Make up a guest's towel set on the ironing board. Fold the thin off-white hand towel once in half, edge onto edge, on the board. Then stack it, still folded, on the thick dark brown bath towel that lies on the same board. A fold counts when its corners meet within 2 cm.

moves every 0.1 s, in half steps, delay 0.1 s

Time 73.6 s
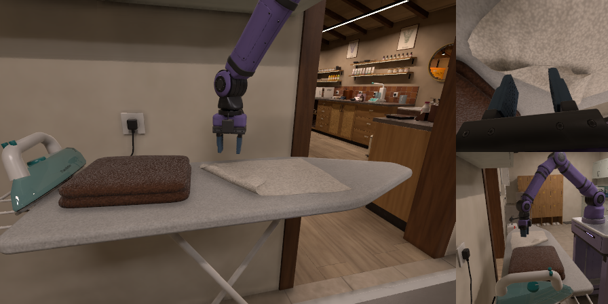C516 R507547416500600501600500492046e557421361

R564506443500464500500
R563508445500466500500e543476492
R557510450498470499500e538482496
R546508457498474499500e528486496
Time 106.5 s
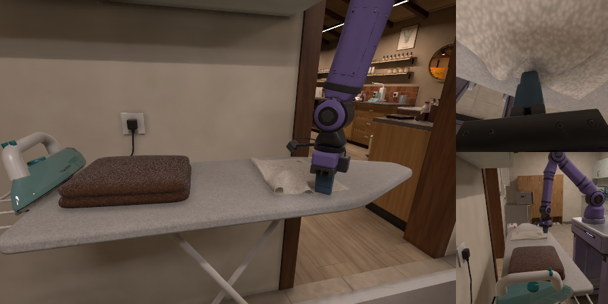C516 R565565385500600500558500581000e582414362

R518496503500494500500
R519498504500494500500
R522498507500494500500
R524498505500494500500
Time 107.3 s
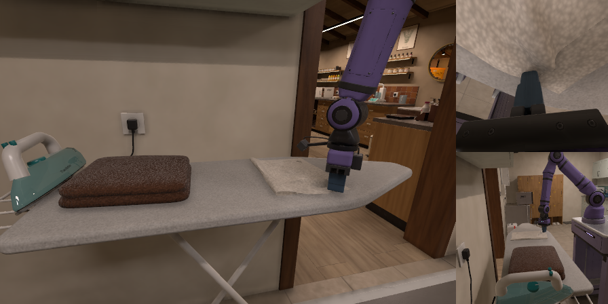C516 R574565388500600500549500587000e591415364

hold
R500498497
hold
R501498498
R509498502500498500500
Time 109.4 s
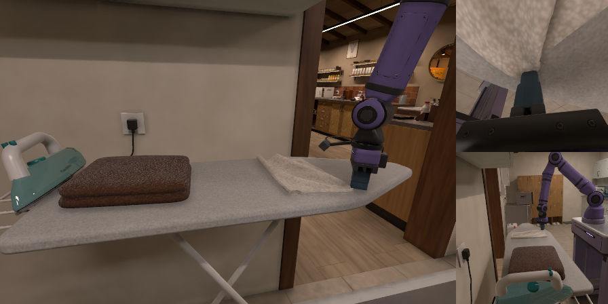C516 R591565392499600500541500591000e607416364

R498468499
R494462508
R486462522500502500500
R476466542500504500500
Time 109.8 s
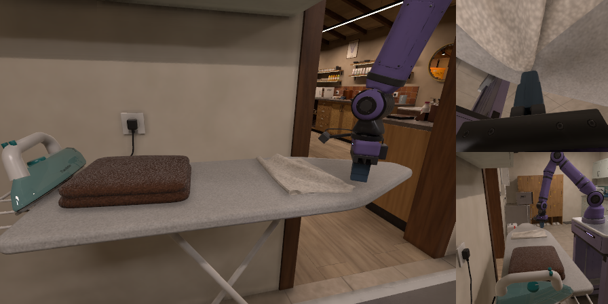C516 R589558395500600500541500591000e609412359

R468466561500504500500
R462470576500504500500
R460476585500504500500
R459484586500506500500
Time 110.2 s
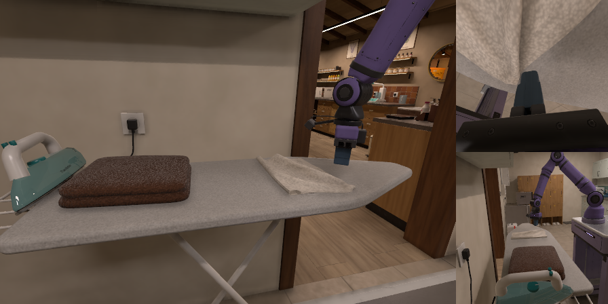C516 R581551411500600500544500590000e610414361

R455492588500506500500e490538540
R453504587500506500500
R454512586502506501500
R457514575503504500500
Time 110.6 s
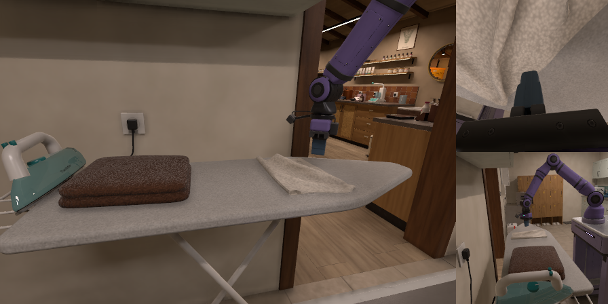C516 R570552433500600500549501587000e606424371

R464514563501504498500
R474510545
R486506529502502501500
R495502514
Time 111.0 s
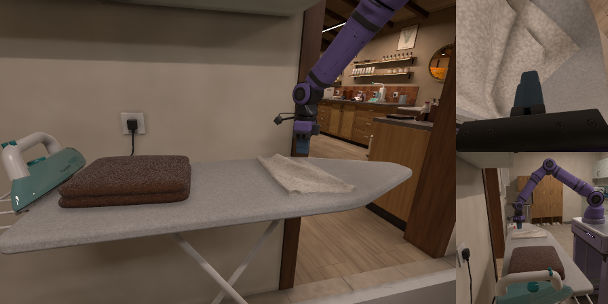C516 R566555442500600500550500586000e602431377

hold
hold
hold
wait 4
R500514497500502500500
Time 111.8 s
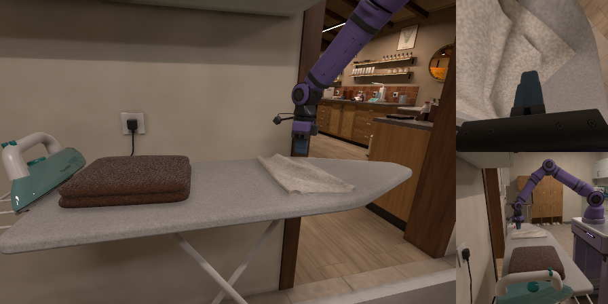C516 R566555442500600500550500586000e602432378

R498530496500504500500
R496534495500504500500
R497526498500504500500
R497520498
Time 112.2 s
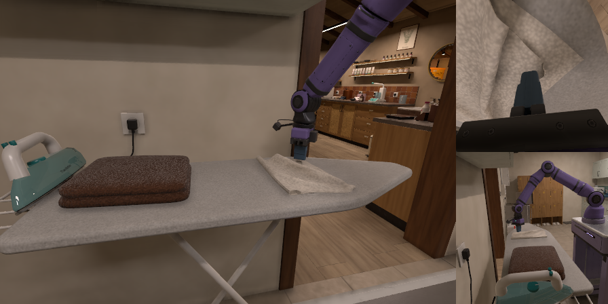C516 R565562442500600500553500585000e600436380

R498516499
R503510502501498498500
R507506508501496498500
R507502510500494500500
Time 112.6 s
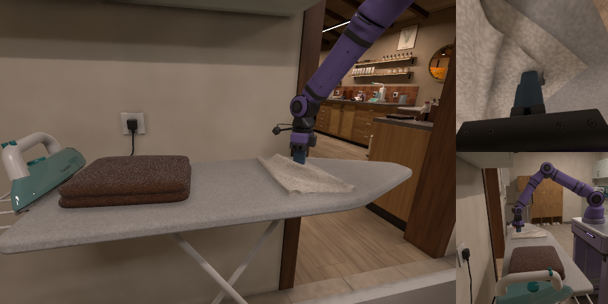C516 R566565443500600500552500586000e600438382

R509498512500492500500
R511500513500492500500
R509500512500492500500
R511500513500492500500
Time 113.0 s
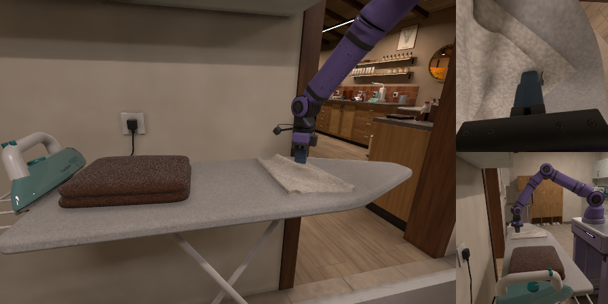C516 R568565446500600500547500589000e602440383

R513500512500492500500
R513500512502492501500
R512500514502492501500
R512500514500492500500
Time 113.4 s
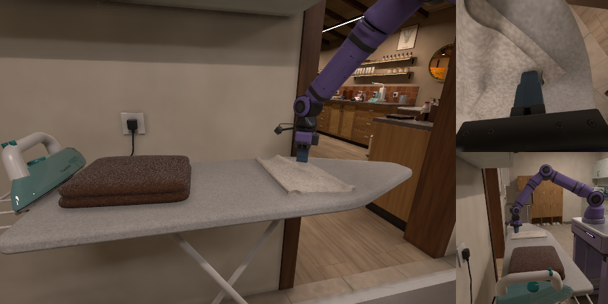C516 R570565449499600500541500591000e605442383

R511500513501494498500
R505500506501496498500
hold
hold
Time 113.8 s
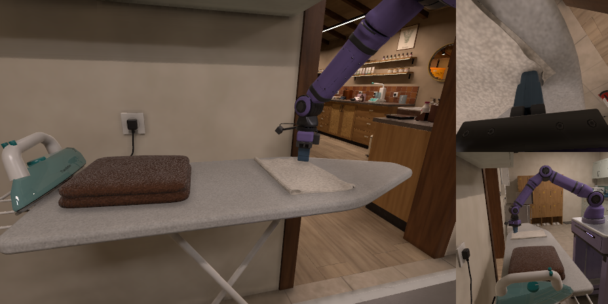C516 R572565451500600500538500593000e606443384

hold
R500498503
R502494507
R503494510
R502496511
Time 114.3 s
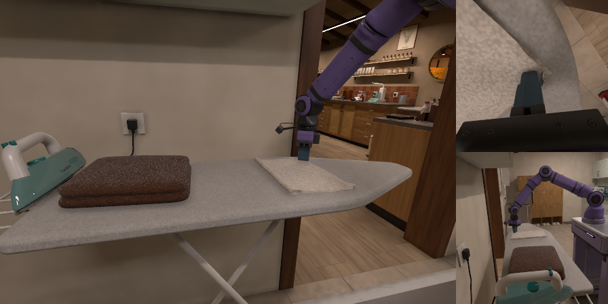C516 R572565453500600500538500593000e606443384

R502496511
R502494511
R503486510500504500500
R502476507500506500540
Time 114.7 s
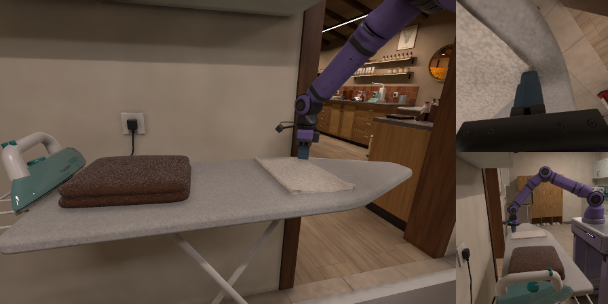C516 R573563455500600500539500592000e606444385

R500464503500510500540e506486492
R498460499500514500534
R495462496500516500500
R490466493500518500500
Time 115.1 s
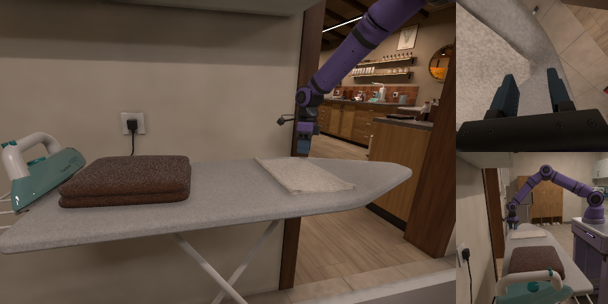C516 R572556456500600500548500588042e606440382

R493474490500516500500
R496482492500512500500
R498490493500506500500
R498494496
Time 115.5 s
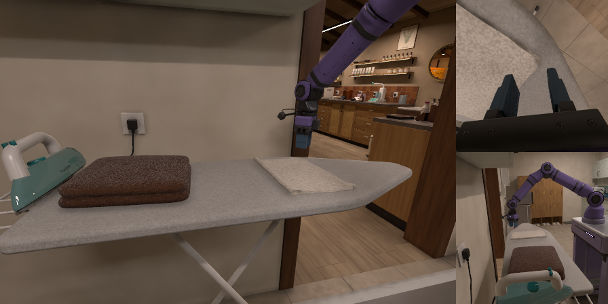C516 R571552455500600500556500583042e605437381

hold
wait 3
R492496497500508500500
R484494495500518500500
R472492494500528500500
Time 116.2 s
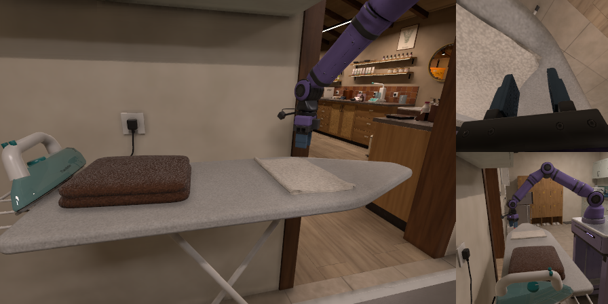C516 R570552454500600500559500581042e603436380

R466492492500534500500
R462490492501542498500
R456488492501546498500
R452490492500548500500
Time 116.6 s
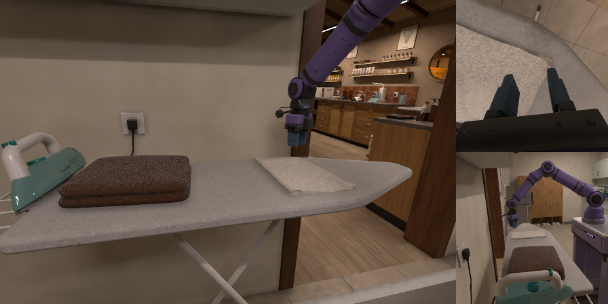C516 R562550453500600500579500561042e594434379

R450492490500548500500
R448492489502548501500
R448494489502548501500
R453498490500548500500
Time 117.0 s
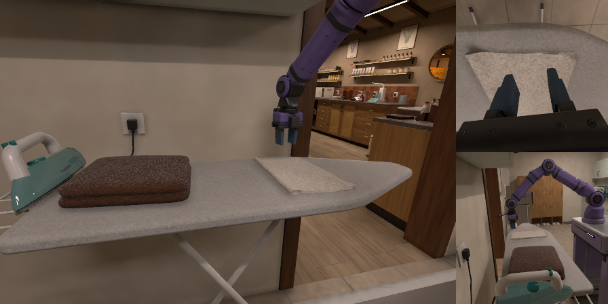C516 R551549452500600500596500528042e584433378

R452500492500548500500
R453500493500546500500
R452500492500548500500
R454500491500548500500e458508496
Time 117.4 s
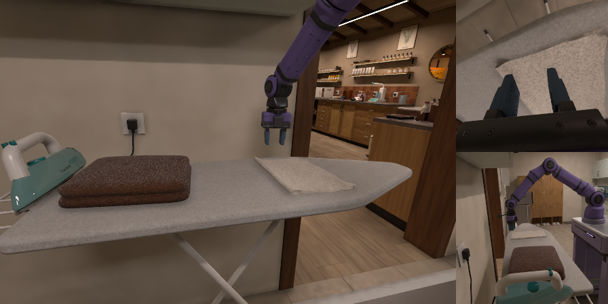C516 R541549450500600500600500491042e573433376

R454500491500548500500e461508496
R459500492500544500500
R462500492500536500500
R472500494500526500500
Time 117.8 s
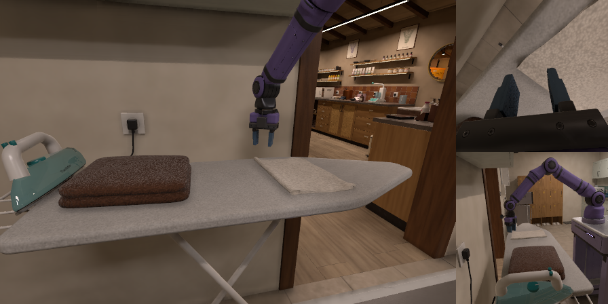C516 R531550449500600500591500458042e564434375

R484500495500518500500
R492498497500510500500
R498498499
hold
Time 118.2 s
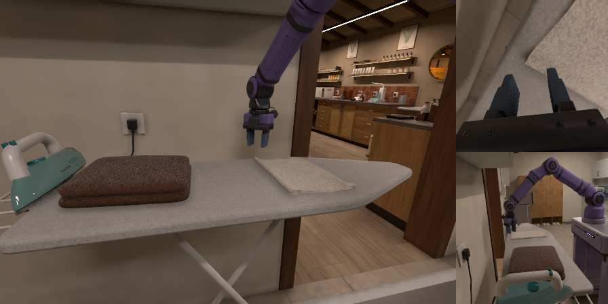C516 R528550448500600499585499447042e562435375

hold
R514496488502494501460
R529496474502488501460
R546498462500482500464
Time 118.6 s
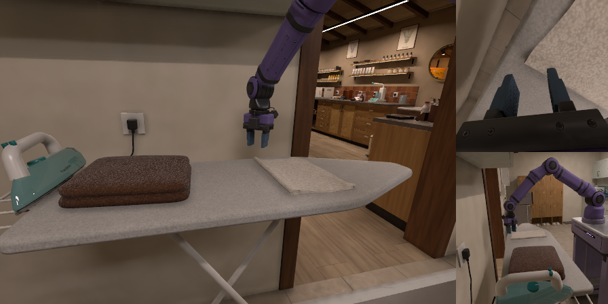C516 R530550447500600500586500450025e564432374

R558502451500478500500
R567500443500472500500
R576500437500468500500
R577500435500468500500
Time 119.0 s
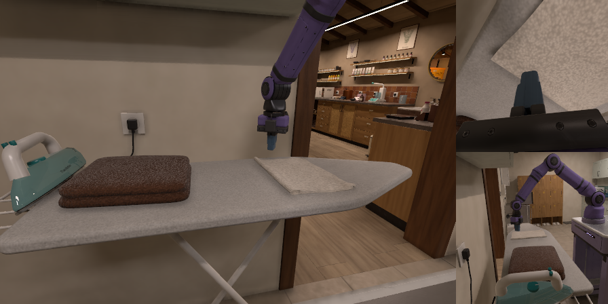C516 R543551436500600500594500467000e574424370

R579498434498470499500
R580498432498468499500
R576498434500466500500
R573502437500468500500
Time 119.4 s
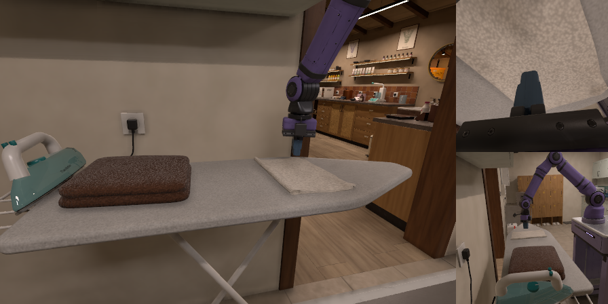C516 R560551421500600500600500491000e586416364

R569506444500470500500
R567508443500474500500
R568508438498482499500e546486484
R563510445498486499500
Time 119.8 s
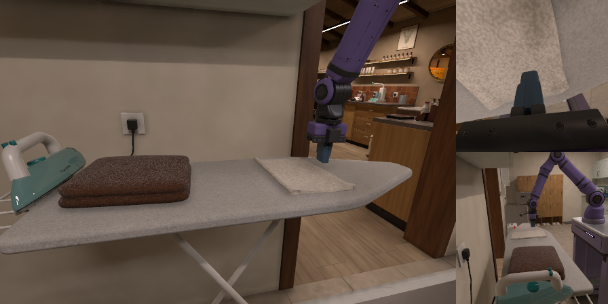C516 R576553408500600500599500513000e596411360

R556510454500486500500
R543510465500488500500
R531506475500492500500
R515502486
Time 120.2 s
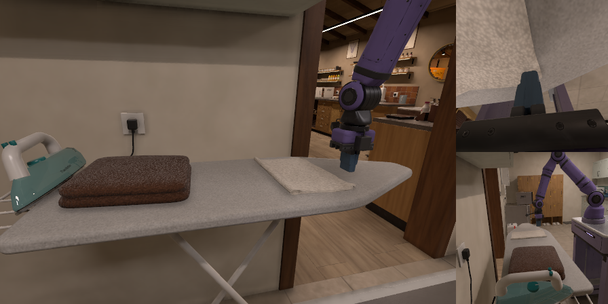C516 R587555399500600500597500522000e603410359

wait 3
R500498497
hold
hold
R497498498
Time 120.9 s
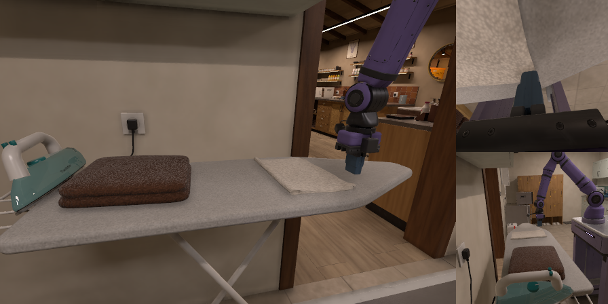C516 R588556398500600500597500523000e603410358

hold
hold
hold
R501512496
R501526496
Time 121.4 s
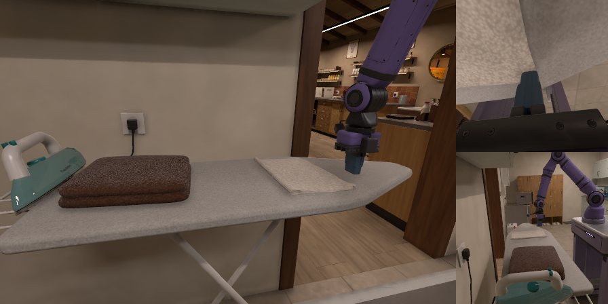C516 R588556398500600500597500523000e602411359

R502528494
R502524494
R501520496
R500514497
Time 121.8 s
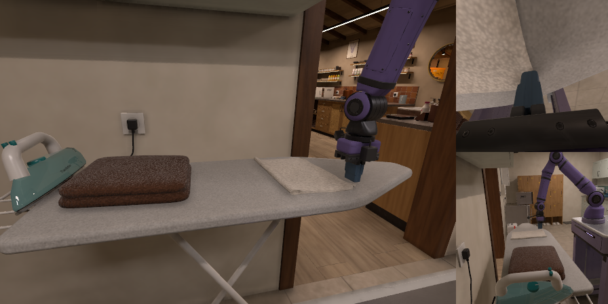C516 R588562397500600500597500523000e601415364

R501510498
R501510496
R501506496
R500500493
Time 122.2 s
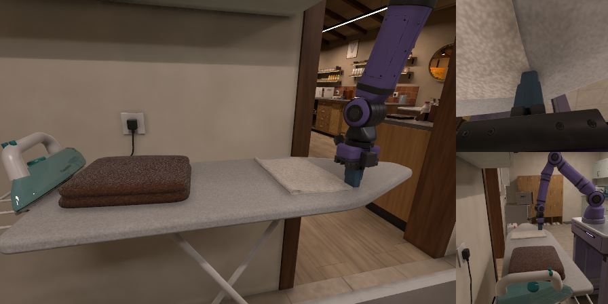C516 R589565397500600500597500523000e600416365

hold
R502500494
R501494496
R501490496
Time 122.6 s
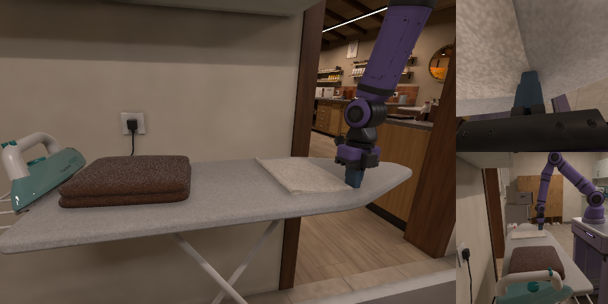C516 R589565397500600500597500523000e600416365

R500492497
hold
hold
hold
R500478497500502500500
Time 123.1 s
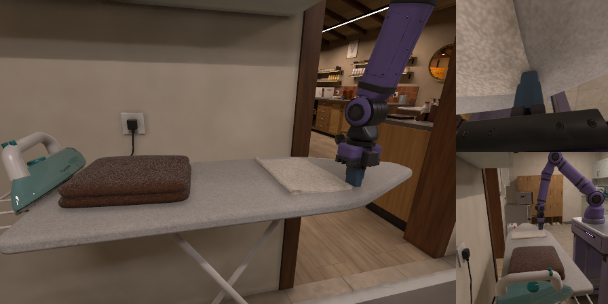C516 R589564396500600500597500523000e600415364

R496460499500504500540
R485450511500508500540
R469454525500514500538
R446464543500524500500
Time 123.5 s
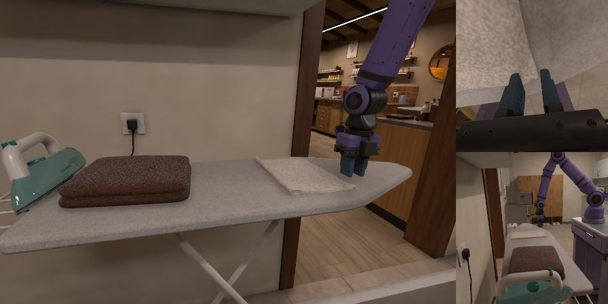C516 R585555399500600500599500516042e600410358

R429478559500528500500
R420486568501530498500
R420490568501530498500
R419492567500530500500
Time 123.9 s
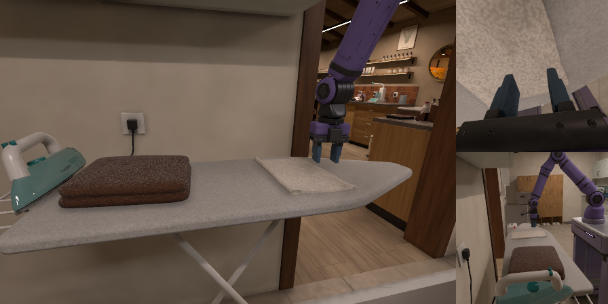C516 R569551414501600500600499494042e588413362

R419494567500532500500e453532527
R416496567502530501500
R417498568502528501500
R419498570500528500500
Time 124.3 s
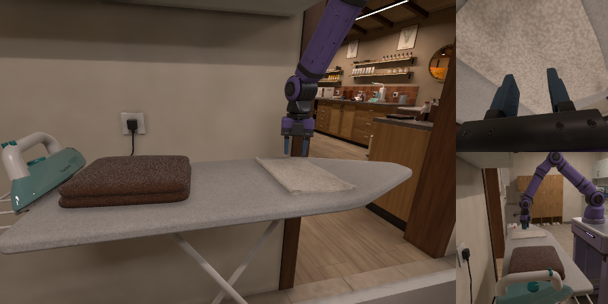C516 R551551429500600500596500471042e577421368

R421498571500528500500
R424500566502526501500
R433502557503524500500
R449500542503518500500
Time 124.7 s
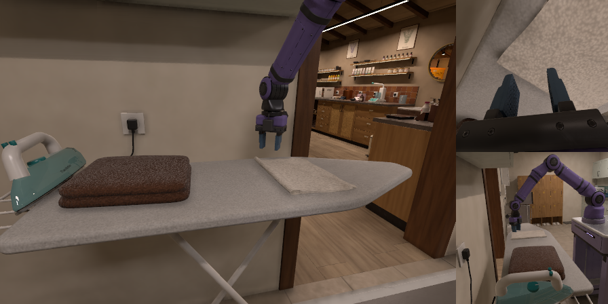C516 R534551444500600500588499452042e565431373

R467498528502510501500
R484496515500506500500
R495498504500502500500
hold
